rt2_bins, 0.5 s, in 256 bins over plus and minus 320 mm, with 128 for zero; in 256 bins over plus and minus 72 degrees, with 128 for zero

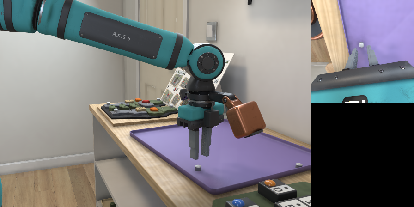R 587 -12 52, 0 1 -100, 88 47 0, 26. Base. Camera 372 -739 333, 14 97 -21, 99 -14 0

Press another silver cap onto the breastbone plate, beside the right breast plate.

0 128 128 127 128 128 128 194 128 128 128
